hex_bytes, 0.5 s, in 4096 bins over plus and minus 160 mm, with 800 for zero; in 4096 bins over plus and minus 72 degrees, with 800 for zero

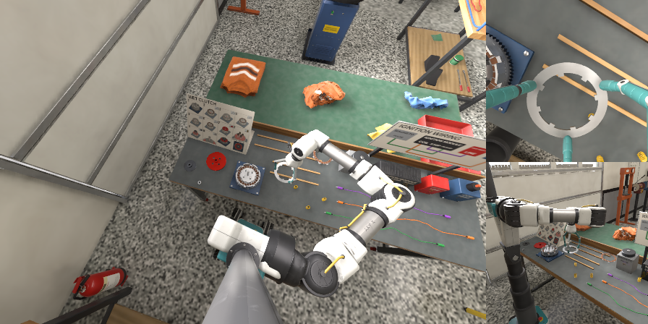R 238 1003 347, -6 100 -3, 96 5 -28, 110, tips 0 -59 199, 53 32 199, -54 33 199. Base. Camera 1116, 0 93 37, 100 1 0

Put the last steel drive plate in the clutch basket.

64B29F6EA7DD81E7D7750800800800800800800800800800800800800
